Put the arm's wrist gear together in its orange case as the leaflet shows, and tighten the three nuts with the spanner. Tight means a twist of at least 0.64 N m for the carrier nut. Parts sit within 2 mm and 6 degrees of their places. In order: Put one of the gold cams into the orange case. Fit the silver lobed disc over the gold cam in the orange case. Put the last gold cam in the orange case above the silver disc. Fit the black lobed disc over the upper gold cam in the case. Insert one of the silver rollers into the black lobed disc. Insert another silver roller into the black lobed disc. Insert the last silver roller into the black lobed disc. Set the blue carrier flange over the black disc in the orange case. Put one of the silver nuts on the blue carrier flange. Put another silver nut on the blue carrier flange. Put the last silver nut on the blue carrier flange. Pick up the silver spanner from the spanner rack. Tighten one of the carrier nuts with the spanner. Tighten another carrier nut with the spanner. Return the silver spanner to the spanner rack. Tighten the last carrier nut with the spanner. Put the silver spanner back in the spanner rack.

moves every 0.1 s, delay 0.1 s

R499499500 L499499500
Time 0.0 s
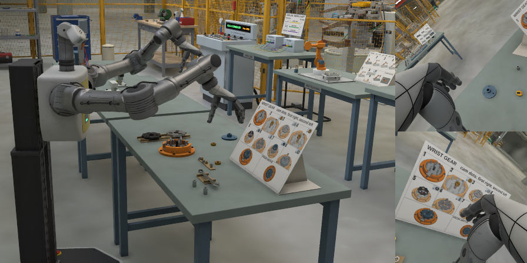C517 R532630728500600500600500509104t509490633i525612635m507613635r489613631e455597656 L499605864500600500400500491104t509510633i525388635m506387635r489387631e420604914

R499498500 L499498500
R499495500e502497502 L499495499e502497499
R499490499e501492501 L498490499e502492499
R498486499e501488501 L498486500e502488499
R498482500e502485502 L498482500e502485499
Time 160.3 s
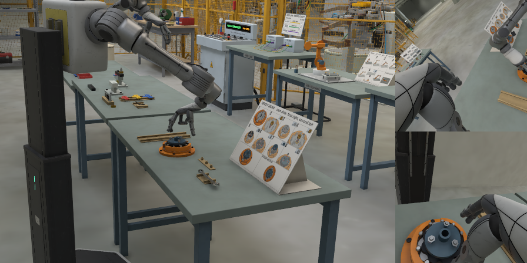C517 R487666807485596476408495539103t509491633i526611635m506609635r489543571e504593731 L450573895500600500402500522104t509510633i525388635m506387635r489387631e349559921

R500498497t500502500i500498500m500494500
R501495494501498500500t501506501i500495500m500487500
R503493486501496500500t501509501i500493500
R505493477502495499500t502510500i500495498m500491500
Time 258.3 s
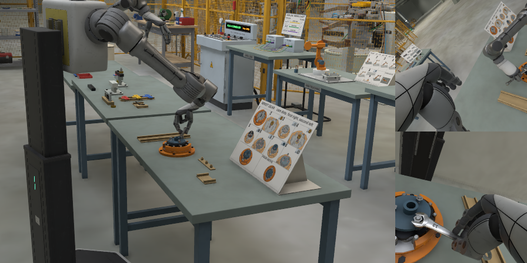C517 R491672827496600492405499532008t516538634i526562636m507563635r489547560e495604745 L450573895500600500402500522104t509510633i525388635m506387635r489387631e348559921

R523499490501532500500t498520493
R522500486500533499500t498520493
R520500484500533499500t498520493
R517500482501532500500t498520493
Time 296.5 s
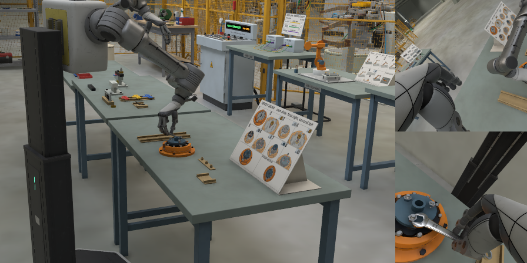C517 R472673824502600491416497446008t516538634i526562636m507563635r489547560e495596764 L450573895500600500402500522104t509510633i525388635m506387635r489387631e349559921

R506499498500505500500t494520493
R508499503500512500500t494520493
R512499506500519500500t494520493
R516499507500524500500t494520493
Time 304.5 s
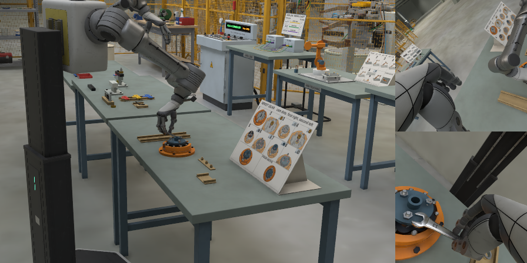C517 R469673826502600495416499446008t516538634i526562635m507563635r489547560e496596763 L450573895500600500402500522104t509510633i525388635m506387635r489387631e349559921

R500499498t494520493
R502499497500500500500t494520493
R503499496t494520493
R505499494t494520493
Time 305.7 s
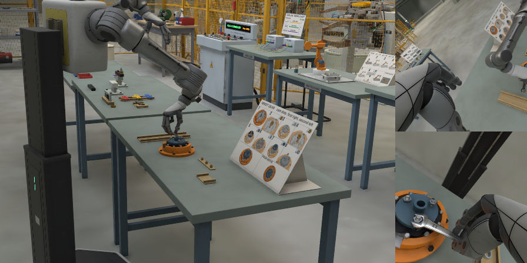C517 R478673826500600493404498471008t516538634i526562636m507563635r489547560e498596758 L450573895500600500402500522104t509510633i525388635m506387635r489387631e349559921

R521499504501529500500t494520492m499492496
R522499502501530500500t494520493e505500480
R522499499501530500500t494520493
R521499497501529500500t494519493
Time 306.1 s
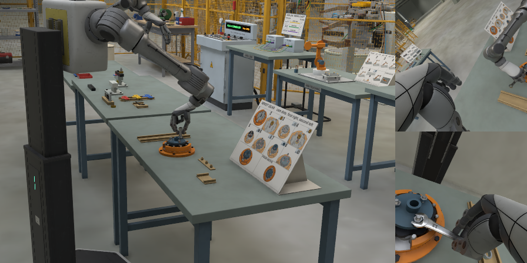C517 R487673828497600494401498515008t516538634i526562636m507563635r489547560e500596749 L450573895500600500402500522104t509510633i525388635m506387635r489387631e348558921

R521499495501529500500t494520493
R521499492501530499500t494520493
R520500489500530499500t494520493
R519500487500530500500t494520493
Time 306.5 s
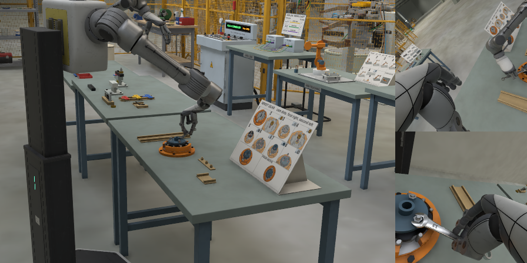C517 R496673825496600495418499557008t516538634i526562636m507563635r489547560e500598735 L450573895500600500402500522104t509510633i525388635m506387635r489387631e348559921

R517499486501529500500t494520493
R515499484501529500500t494520493
R513500482501530500500t494520493
R512499480501530499500t494520493
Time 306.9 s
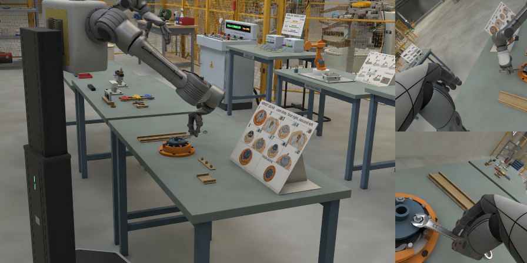C517 R504673819493600498450499587008t516538634i526562636m507563635r489547560e497600719 L450573895500600500402500522104t509510633i525388635m506387635r489387631e348559921

R510499479500529499500t494520493
R507499479500529499500t494520493
R504500479501529499500t494520493
R502500478501528499500t494520493
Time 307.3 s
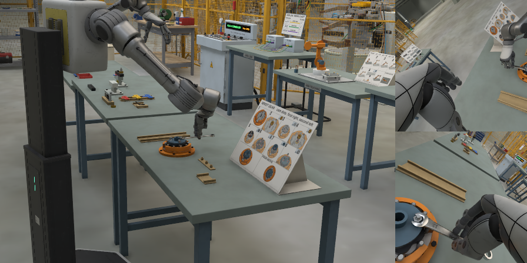C517 R508673809494600501497499600008t516538634i526562636m507563635r489547560e489605703 L451573895500600500402500522104t509510633i525388635m506387635r489387631e349559921

R500501479500526500500t494520493
R499500482500523500500t494520493
R497500484500521499500t494520493
R496500487500518499500t494520493
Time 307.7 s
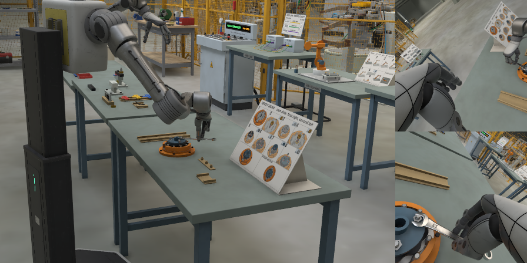C517 R508673802494600503527498596008t516538634i526562636m507563635r489547560e475613694 L450573895500600500402500522104t509510633i525388635m506387635r489387631e349559921

R496500489500514499500t494520493
R496500491499511499500t494520493
R497499494499508499500t494520493
R498500497500504500500t494520493
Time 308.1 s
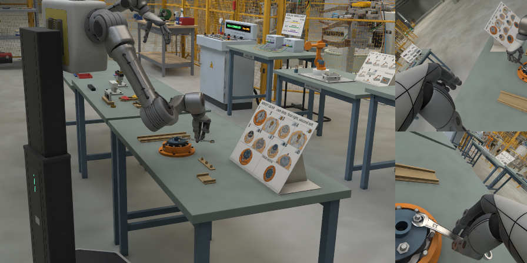C517 R507673799495600504544499590008t516538634i526562636m507563635r489547560e466618692 L450573895500600500402500522104t509510633i525388635m506387635r489387631e349559921

R499500499500501500500t494520493
Rt494520493
Rt494520493
Rt494520493
Rt494520493
R498499500t494520493
Rt494520493
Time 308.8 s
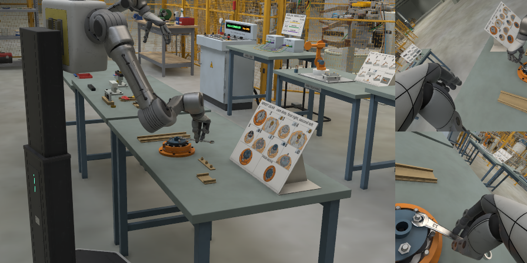C517 R506673798495600504545499589008t516538634i526562636m507563635r489547560e465619692 L451573895500600501402500522104t509510633i525388635m506387635r489387631e349559921

Rt494520493
Rt494520493
Rt494520493
Rt494520493
R498499496500505500500t494520493
R496499492500511500500t494520493
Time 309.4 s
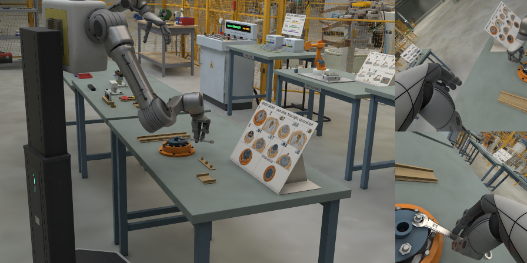C517 R506673798495600504547499588008t516538634i526562636m507563635r489547560e464620692 L451573895500600500402500522104t509510633i525388635m506387635r489387631e349559921

R495499490500513500500t494520493
R494499491500513500500t494520493
R495499493500511499500t494520493
R496500494500509499500t494520493
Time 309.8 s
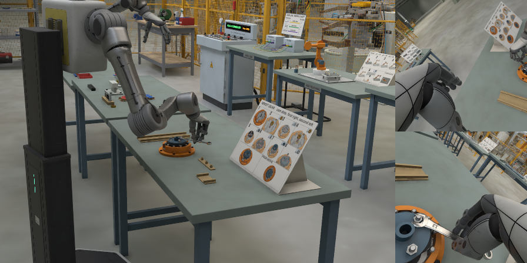C517 R504673795496600505563499578008t516538634i526562636m507563635r489547560e454624692 L450573895500600500402500522104t509510633i525388635m506387635r489387631e349559921

R497500496500505500500t494520493
Rt494520493
R499499499t494519493
Rt494519493
Rt494519493
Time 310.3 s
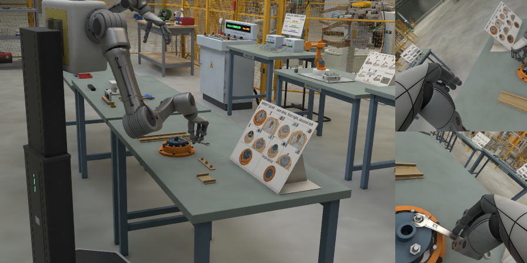C517 R504673794496600505566499575008t516538634i526562636m507563635r489547560e451626692 L451573895500600500402500522104t509510633i525388635m506387635r489387631e349559921

R497499497500504500500t494519493
R496499495500508500500t494519493
R495499494500509500500t494519493
R494499493499509500500t494519492i498490496
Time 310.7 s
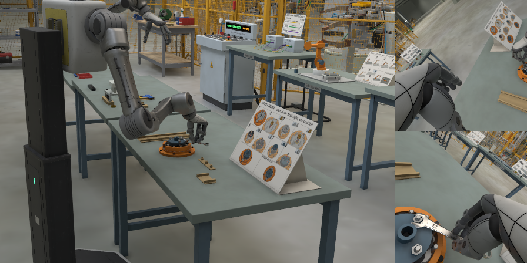C517 R503673793496600506572499569008t517538634i526562636m507564635r489547560e446628693 L451573895500600500402500522104t509510633i525388635m506387635r489387631e349559921

R495499494499507500500t494519493
R496500496500505500500t494518493
R496500497500504500500t494518494i498489496m499490496
R497500497t494517494
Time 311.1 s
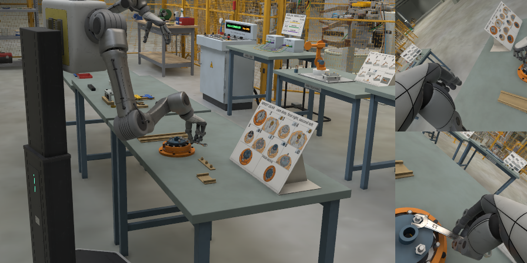C517 R501673791497600506578499562008t517539634i526563636m507565635r489547560e442629695 L451573895500600500402500522104t509510633i525388635m506387635r489387631e349559921

Rt494517494
Rt494517493
Rt494518493
R497499497500503500500t494517493
R494499495500507500500t494517494
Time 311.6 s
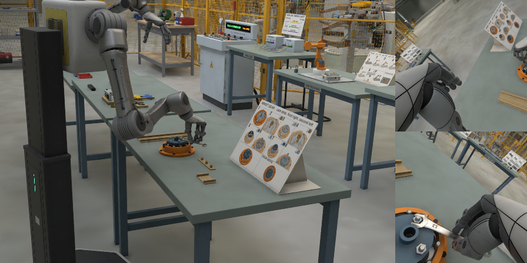C517 R501673791497600506579499561008t517539634i527563636m507565635r489547560e441630695 L451573895500600500402500522104t509510633i525388635m506387635r489387631e349559921

R492500493500509500500t494517494
R492500493500509500500t494517494m500489495
R494499495500506500500t494517494
Rt493516494i497488496
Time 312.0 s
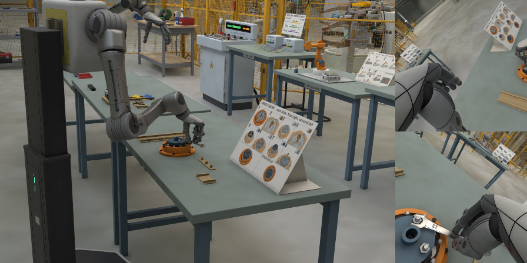C517 R500673789498600507586498551008t517540634i527563636m508566636r489547560e434632697 L451573895500600500402500522104t509510633i525388635m506387635r489387631e349559921

Rt493515494
Rt493515494
Rt494515494i497487495m498487494
R498499499499498500500t494515494
R500500500499496500500t494515494
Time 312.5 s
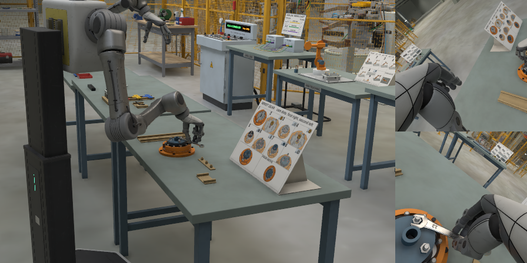C517 R500673790498600506585498552008t517540634i526563636m507566636r489547560e434632697 L451573895500600500402500522104t509510633i525388635m506387635r489387631e349559921

R501501500500494501500t494515494
R502500501500494501500t494516494m499489495
R503499499500496500500t494517494
R505499496t494518494i498489496
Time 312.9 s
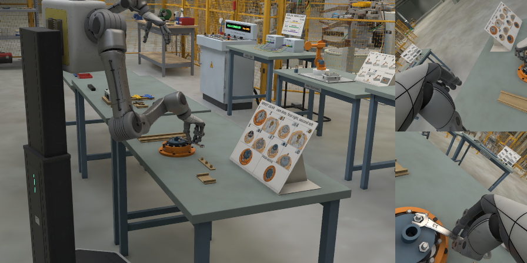C517 R500673790497600505581499558008t517538634i526562635m507563635r489547560e438631696 L450573895500600500402500522104t509510633i525388635m506387635r489387631e349559921

R508498493t494519493
R511497491t494519493m500491496
R509498492t494519493
Rt494519493
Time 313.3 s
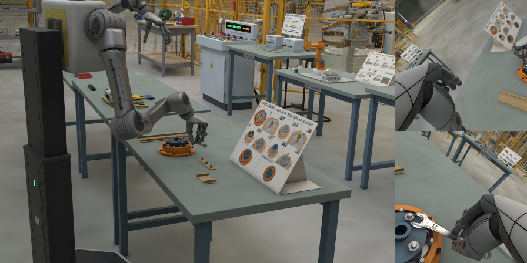C517 R504673788497600506581499558008t516538634i527561635m507563635r489547560e441629694 L450573895500600500402500522104t509510633i525388635m506387635r489387631e349559921

R500499499t495519493m499492496
Rt501514495i498495498m499496498
Rt500511496
Rt498492503i500502502m500504504r500497511
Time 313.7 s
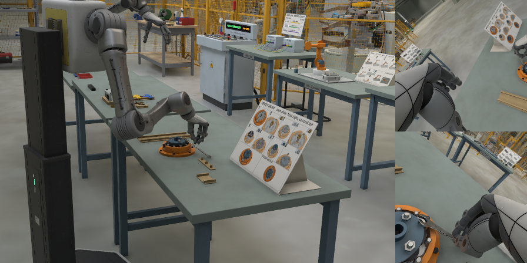C517 R504672788497600506581499558000t518548631i525558634m506556631r489547560e441629694 L450573895500600500402500522104t509510633i525388635m506387635r489387631e349559921

Rt499495503i501499501m500502504
Rt499497503i501497501m500500503
Ri500496500m500496501
Rt500501500i499499500m500499500
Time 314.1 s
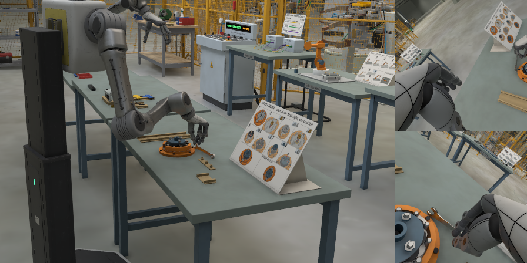C517 R504672788497600506581499558000t517544635i526556636m506557636r489544571e441629694 L451573895500600500402500522104t509510633i525388635m506387635r489387631e349559921

Rt501510497i498494498m500495498r500500499
Rt502518493i498491496m500492495r500500497
Rt502519493i498490496m499491496
Rt501509497i499494498m500497499r500500497
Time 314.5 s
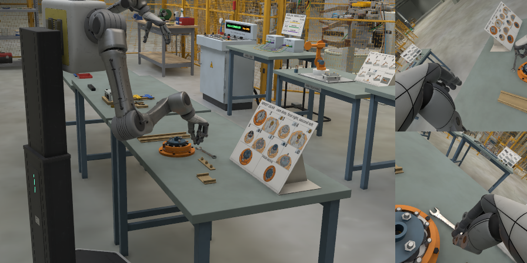C517 R504672788497600506581499558000t518547634i526555635m507553634r489544569e441629694 L450573895500600500402500522104t509510633i525388635m506387635r489387631e349559921

Rt500502499i499498499m500501500r500500497
Rt500501500i499499500m500501500
Rt498493501i500509502m499496495
Rt496479503i499529504m499488480r500500501
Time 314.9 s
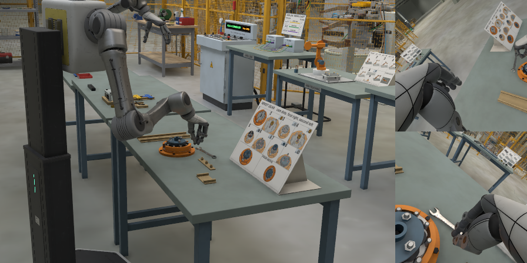C517 R504672788497600506581499558000t518545634i526557636m506554633r489544566e441629694 L450573895500600500402500522104t509510633i525388635m506387635r489387631e349559921

Rt493458502i494546501m499487461r500500503
Rt493455499i492541498m500496456r500500505
Rt495467497i493527496m501505468
Rt497481496i495513496
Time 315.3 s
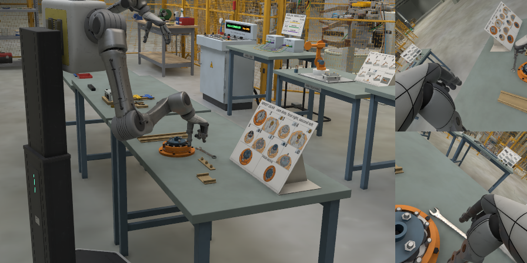C517 R504672788497600506581499558059t510499635i519604637m506544585r489544570e441629694 L450573895500600500402500522104t509510633i525388635m506387635r489387631e349559921

Rm501503495
hold
hold
R500497499t500502500i499494501
